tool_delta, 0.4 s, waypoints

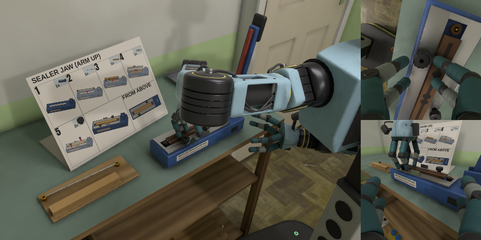R 260 665 803, -98 2 18, 18 -1 98, 112, tips 19 -66 131, 19 66 131, -19 66 131, -19 -66 131. L 55 670 789, 0 100 -1, -81 0 58, 33, tips 19 25 132, 19 -24 131, -19 -24 131, -19 24 131. Base. Camera 757, 2 62 79, 100 -4 0

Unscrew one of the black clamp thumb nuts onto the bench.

R500500500t500500500i500500500m500500500r500500500 L506487501500500589501t500500500i500500500m500501500r500500500 B500500500
